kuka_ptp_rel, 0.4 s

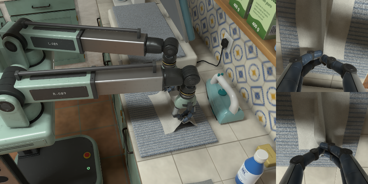R joints 10 92 215 0 -92 -14, 678 -278 950, 1 0 -100, 100 8 1, 0, tips 0 -4 143, 12 2 144, -12 8 146. L joints -24 92 247 0 -92 28, 665 -98 950, 1 0 -100, -100 -8 -1, 0, tips 0 6 142, 12 -7 144, -12 -7 144. Torso joints 658. Camera 339 -891 1816, 16 67 -72, 97 -23 0

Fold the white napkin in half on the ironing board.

L: PTP_REL {A1 0.06, A2 0.00, A3 0.4, A4 0.00, A5 0.00, A6 -0.06}
